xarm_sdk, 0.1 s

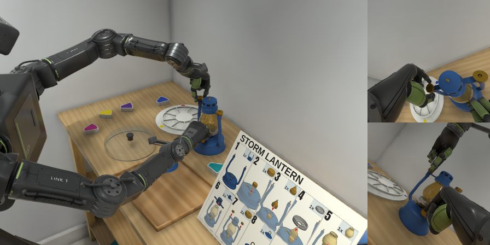R 616 220 69, 42 56 -72, 43 57 70, 0, tips 21 44 81, 17 48 124, 6 44 74, -10 40 66, -22 38 60. L 623 315 184, 0 0 -100, -72 -69 0, 15, tips 13 -26 124, 18 -68 125, 7 -44 70, -10 -42 61, -22 -41 55. Base. Camera 482 -962 870, 5 85 -53, 100 -7 -2
right.set_servo_cartesian([616.4, 219.7, 68.5, 135.7, -0.2, 143.2])
right.set_gripper_position(0)
right.move_thumb(21.1, 43.8, 80.6)
right.move_index(17.1, 47.6, 124.4)
right.move_middle(5.8, 43.9, 74.3)
right.move_ring(-10.2, 40.3, 66.2)
right.move_little(-22.1, 38.4, 59.8)
left.set_servo_cartesian([623.4, 314.9, 184.1, 180.0, -0.1, -46.2])
left.set_gripper_position(131)
left.move_thumb(12.5, -26.4, 124.1)
left.move_index(17.6, -68.1, 125.3)
left.move_middle(6.7, -44.3, 70.2)
left.move_ring(-9.9, -42.1, 61.4)
left.move_little(-21.7, -40.7, 55.5)
base.move(0.0, 0.0, 0.0)

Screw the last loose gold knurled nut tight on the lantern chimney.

right.set_servo_cartesian([618.3, 215.9, 51.6, 137.1, 0.0, 142.6])
right.move_thumb(21.1, 43.9, 80.6)
right.move_index(21.0, 32.1, 117.6)
right.move_middle(5.8, 43.9, 74.2)
right.move_ring(-10.3, 39.5, 66.5)
right.move_little(-21.8, 39.1, 60.3)
left.set_servo_cartesian([624.3, 314.8, 183.4, 179.9, -0.1, -46.2])
left.set_gripper_position(38)
left.move_thumb(16.5, -35.4, 122.1)
left.move_index(15.6, -58.0, 123.3)
left.move_middle(6.6, -44.3, 69.9)
left.move_ring(-10.0, -42.1, 60.8)
left.move_little(-21.4, -40.8, 55.6)
